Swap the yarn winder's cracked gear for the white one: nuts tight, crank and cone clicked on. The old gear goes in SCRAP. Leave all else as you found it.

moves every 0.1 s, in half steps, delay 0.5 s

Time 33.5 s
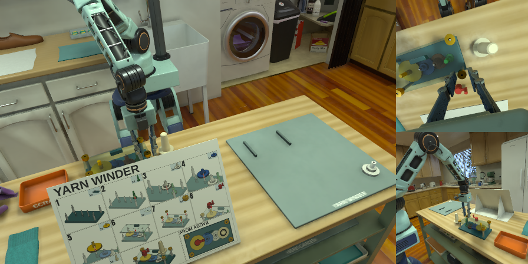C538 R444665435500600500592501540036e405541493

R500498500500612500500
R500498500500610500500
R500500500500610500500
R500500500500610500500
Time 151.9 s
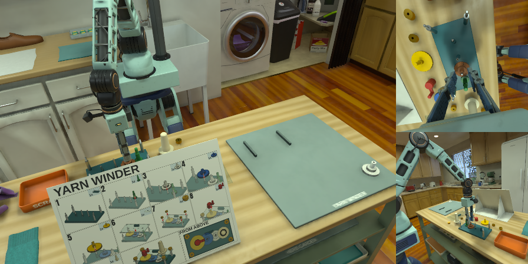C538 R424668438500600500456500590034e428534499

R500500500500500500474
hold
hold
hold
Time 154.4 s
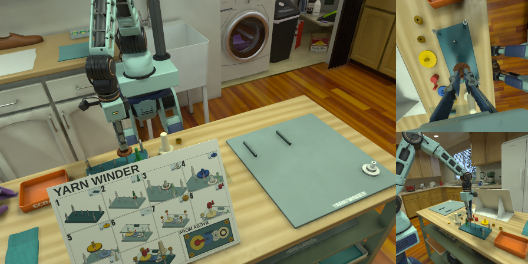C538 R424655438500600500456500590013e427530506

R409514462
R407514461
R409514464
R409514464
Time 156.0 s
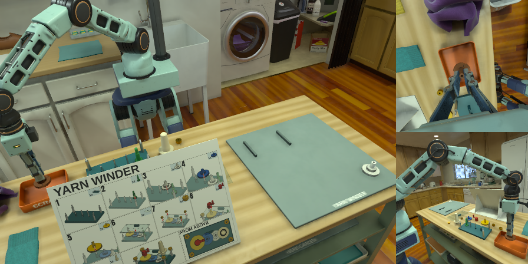C538 R359663411500600500456500590013e398557481

R500516500
R500532500e489512495
R500542500
R500540500
R500530500
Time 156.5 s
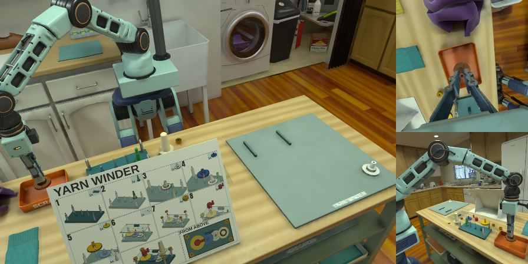C538 R359665411500600500456500590013e398557481

R501518498
R501510498
R500502500
hold
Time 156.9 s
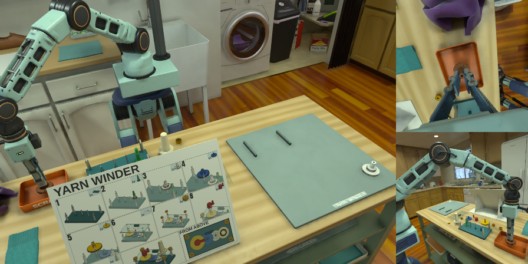C538 R359670411500600500456500590013e396560480

hold
R500502500500500500514
hold
hold
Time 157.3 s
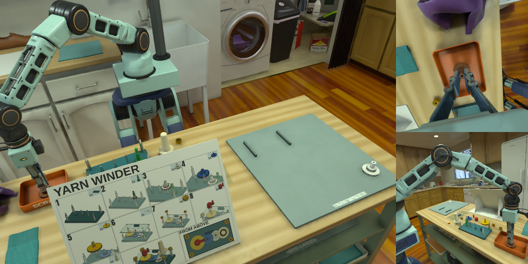C538 R359675411500600500456500590013e396562478

hold
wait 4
R500488500
R500464500
R513440506500492500500
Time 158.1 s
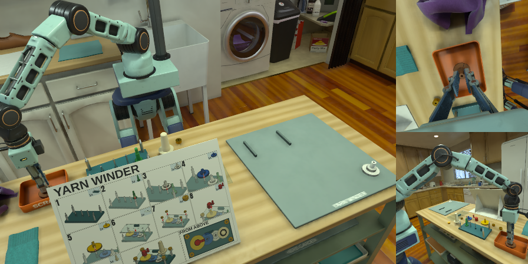C538 R359675411500600500456500590022e395562478

R537426515500478500500
R566430524500468500500
R585444530500464500500
R593458537502462501500
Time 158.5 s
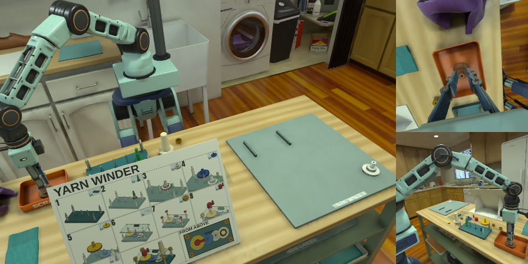C538 R359674411500600500456500590027e396561479

R595464537502462499500
R595466539502462499500
R594466541502462499500
R594466541502462501500
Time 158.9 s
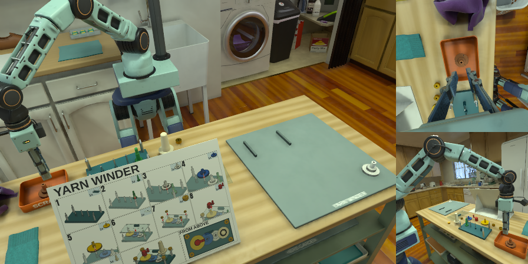C538 R366660414500600499444501583027e401550485

R597468538502460501500
R598468536502460499500
R594466535502462499500
R590466534501464498500
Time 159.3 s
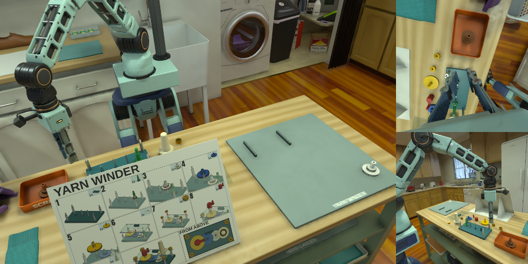C538 R387651422500600499422501563027e410538496

R596464535501462498500
R595464537502460499500
R595466539502460499500
R595468539501462498500
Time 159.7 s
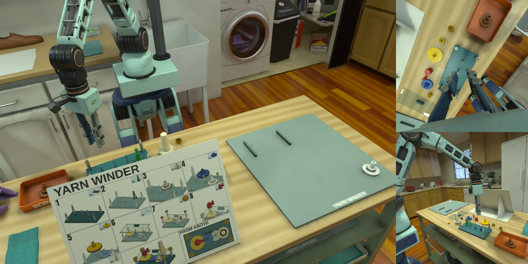C538 R409644431500600499407500537027e418529507

R595468537500462500500
R590474534502464501500
R588480533502464499500
R568494529501472498500
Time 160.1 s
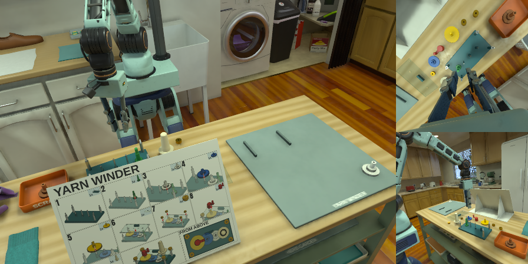C538 R429636438500600499400500509027e423524516

R544508520501480498500
R520514508501488498500
R508510502
hold
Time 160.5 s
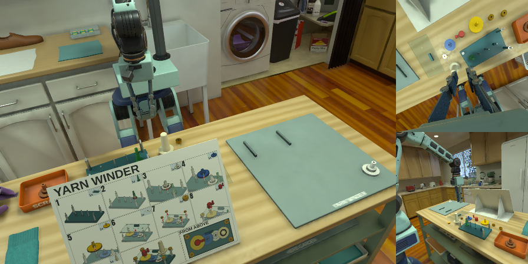C538 R450629447500600499402500480027e427522523

hold
hold
hold
hold
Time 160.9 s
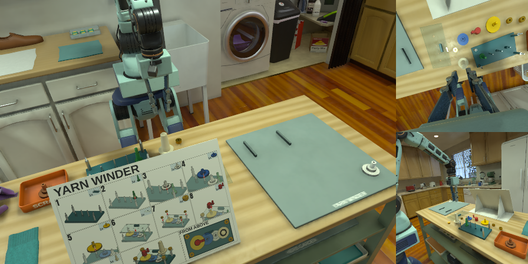C538 R460630451500600500407500464027e429522524

B500501500
B500503500
B500505500
B499507500
B499509500
B499511500
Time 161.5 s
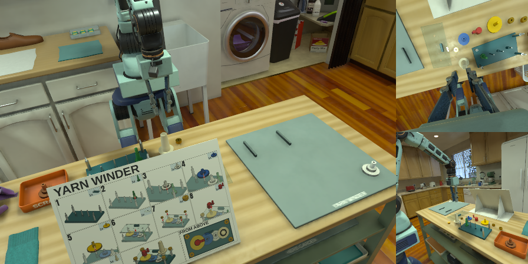C538 R460630451501600500407501464027e429522524

B498513500
B498514500
B498516500
B498518501
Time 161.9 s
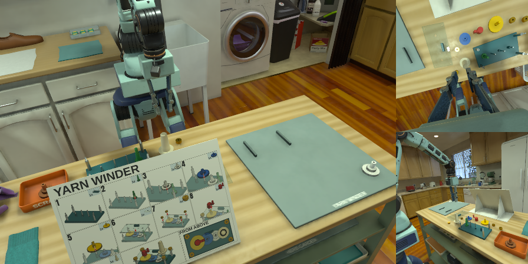C538 R462630452501600500407501464027e431522525

B498520501
B497522500
B497523500
B497525500
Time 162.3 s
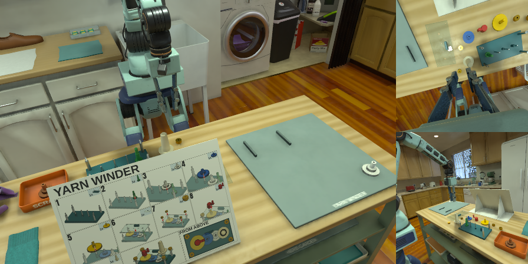C538 R467630455501600500407501464027e435522528

B497526501
B497528501
B496530501
B496531500
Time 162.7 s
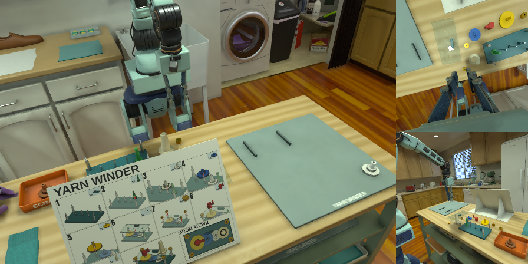C538 R475630459501600500407501464027e443522532

B496532500
B496533500
B496534501
B496535501
